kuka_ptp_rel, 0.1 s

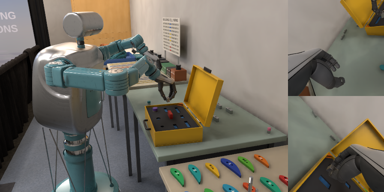R joints 100 19 -87 104 51 -75 64, 549 16 923, 7 -1 -100, 91 40 6, 9, tips 15 33 124, 21 57 125, 4 57 125. L joints 111 90 -82 139 74 -77 51, 424 334 982, 0 0 -100, -100 0 0, 30, tips 15 -24 124, 21 -69 125, 4 -69 125. Torso joints 213. Base. Camera 684 -1172 1347, -20 92 -33, 98 20 -5

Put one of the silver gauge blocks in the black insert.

R: PTP_REL {A1 -0.67, A2 2.24, A3 -0.19, A4 -0.56, A5 -1.61, A6 1.25, A7 -0.43}
R: GRIP(0.0)
L: PTP_REL {A1 -0.21, A2 0.02, A3 -0.21, A4 0.08, A5 -0.30, A6 0.20, A7 0.12}
L: GRIP(29.6)
SET_torso({t1 1.5})
